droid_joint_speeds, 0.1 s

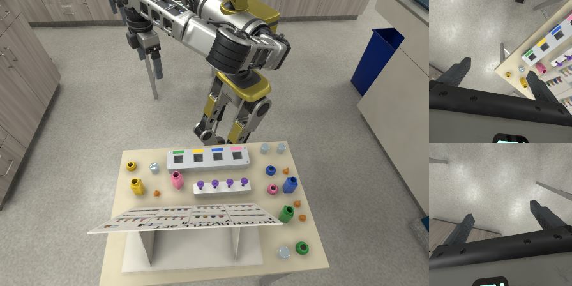R joints -10 104 30 109 -70 104 -154, 339 -406 1127, 0 0 -100, 0 100 0, 110. L joints 117 19 -89 90 -64 99 -106, 402 31 1160, 0 0 -100, 0 100 0, 110. Torso joints 430. Base. Camera 615 666 1614, -36 -47 -81, -81 58 2

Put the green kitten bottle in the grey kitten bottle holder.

[-0.02, 0.02, 0.00, -0.01, 0.01, -0.03, 0.00, 0.00, 0.00, 0.00, 0.00, 0.00, 0.00, 0.00, 0.00, 0.00, 0.000, 0.298, 0.001, 0.29]
